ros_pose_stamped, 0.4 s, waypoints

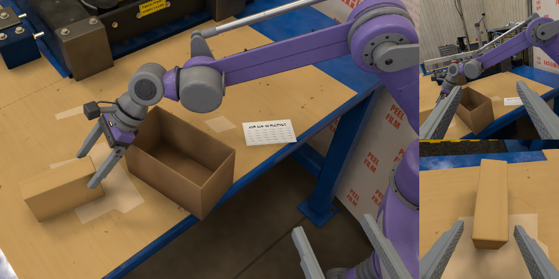R 739 -83 92, 58 35 -74, 52 -86 0, 74. L 309 162 356, 31 -95 -7, -95 -31 -6, 80. Camera 442 404 817, 5 -63 -78, -100 -8 0
right_pose: {position: {x: 0.7392, y: -0.0833, z: 0.0922}, orientation: {x: -0.898, y: -0.252, z: -0.347, w: 0.095}}
right_gripper: {position: 0.0745}
left_pose: {position: {x: 0.3089, y: 0.1624, z: 0.3562}, orientation: {x: 0.578, y: -0.448, z: 0.566, w: 0.382}}
left_gripper: {position: 0.0800}

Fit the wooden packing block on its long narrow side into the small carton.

right_pose: {position: {x: 0.7501, y: -0.0785, z: 0.0904}, orientation: {x: -0.905, y: -0.253, z: -0.328, w: 0.091}}
left_pose: {position: {x: 0.3090, y: 0.1622, z: 0.3563}, orientation: {x: 0.578, y: -0.448, z: 0.566, w: 0.382}}
